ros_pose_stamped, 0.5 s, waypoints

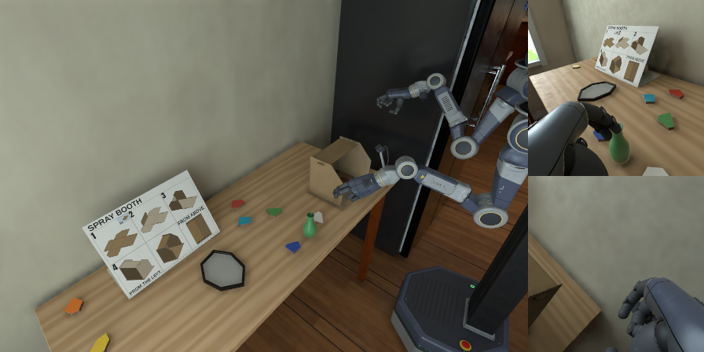R 557 -198 322, 37 5 -93, 92 13 38, 21, tips 17 21 106, 17 72 107, 6 44 74, -10 40 66, -22 39 59. L 543 311 196, 54 -15 -83, -51 -84 -18, 68, tips 15 -5 125, 24 -89 126, 7 -88 126, -10 -40 66, -22 -40 60. Base. Camera 277 1197 946, 47 -65 -59, -83 -55 -7
right_pose: {position: {x: 0.5570, y: -0.1979, z: 0.3221}, orientation: {x: 0.644, y: 0.741, z: 0.144, w: 0.125}}
right_gripper: {position: 0.0215}
right_thumb: {thumb_x: 0.0167, thumb_y: 0.0213, thumb_z: 0.1063}
right_index: {index_x: 0.0167, index_y: 0.0720, index_z: 0.1073}
right_middle: {middle_x: 0.0063, middle_y: 0.0436, middle_z: 0.0738}
right_ring: {ring_x: -0.0100, ring_y: 0.0402, ring_z: 0.0661}
right_little: {little_x: -0.0216, little_y: 0.0392, little_z: 0.0590}
left_pose: {position: {x: 0.5427, y: 0.3108, z: 0.1960}, orientation: {x: -0.912, y: 0.283, z: -0.296, w: 0.008}}
left_gripper: {position: 0.0679}
left_thumb: {thumb_x: 0.0149, thumb_y: -0.0055, thumb_z: 0.1247}
left_index: {index_x: 0.0238, index_y: -0.0885, index_z: 0.1255}
left_middle: {middle_x: 0.0066, middle_y: -0.0882, middle_z: 0.1256}
left_ring: {ring_x: -0.0100, ring_y: -0.0402, ring_z: 0.0662}
left_little: {little_x: -0.0217, little_y: -0.0396, little_z: 0.0595}
base: {forward: 0.0000, left: 0.0000, turn_left: 0.000}

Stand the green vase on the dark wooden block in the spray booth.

right_pose: {position: {x: 0.5570, y: -0.1978, z: 0.3221}, orientation: {x: 0.646, y: 0.739, z: 0.144, w: 0.124}}
right_gripper: {position: 0.0216}
right_thumb: {thumb_x: 0.0166, thumb_y: 0.0213, thumb_z: 0.1062}
right_index: {index_x: 0.0170, index_y: 0.0715, index_z: 0.1065}
right_middle: {middle_x: 0.0063, middle_y: 0.0437, middle_z: 0.0737}
right_ring: {ring_x: -0.0100, ring_y: 0.0403, ring_z: 0.0663}
right_little: {little_x: -0.0214, little_y: 0.0392, little_z: 0.0587}
left_pose: {position: {x: 0.5485, y: 0.3766, z: 0.1983}, orientation: {x: -0.930, y: 0.113, z: -0.351, w: -0.001}}
left_gripper: {position: 0.0658}
left_thumb: {thumb_x: 0.0150, thumb_y: -0.0071, thumb_z: 0.1247}
left_index: {index_x: 0.0237, index_y: -0.0875, index_z: 0.1255}
left_middle: {middle_x: 0.0066, middle_y: -0.0870, middle_z: 0.1256}
left_ring: {ring_x: -0.0099, ring_y: -0.0401, ring_z: 0.0657}
left_little: {little_x: -0.0213, little_y: -0.0398, little_z: 0.0596}
base: {forward: -0.0002, left: -0.0006, turn_left: 0.000}
